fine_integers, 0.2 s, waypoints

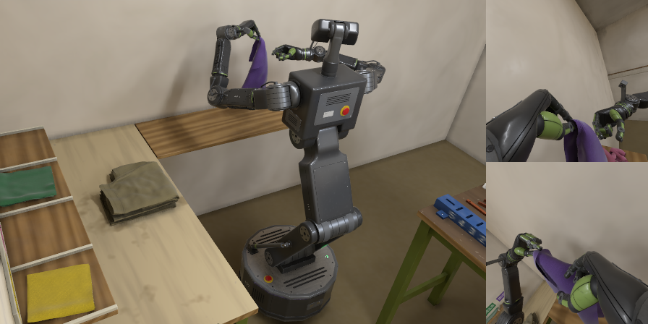R 493 -67 384, -22 96 -15, 97 24 9, 16, tips 15 25 124, 15 68 125, 7 44 74, -10 40 66, -22 39 59. L 540 26 473, 4 -75 -66, -54 54 -65, 0, tips 15 -38 126, 16 -53 126, 6 -45 62, -10 -43 56, -22 -42 51. Base. Camera -1270 1175 1272, 68 -43 -59, -47 -88 9
49300,-6703,38441,-10780,-14873,-10399,1589,1501,2525,12408,1535,6850,12540,657,4377,7384,-975,4048,6595,-2165,3925,5903,54034,2620,47276,7871,-25758,11873,0,1497,-3816,12553,1638,-5260,12593,638,-4494,6245,-1006,-4342,5573,-2174,-4165,5061,0,0,0

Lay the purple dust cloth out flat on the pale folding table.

49187,-5929,38323,-10780,-14873,-10398,1596,1513,2504,12411,1527,6865,12539,652,4376,7391,-977,4061,6597,-2152,3925,5908,54038,2628,47279,7871,-25757,11871,0,1594,-5320,12071,1887,-3799,12037,638,-4494,6283,-1036,-4296,5581,-2130,-4145,5094,-4,-2,-2
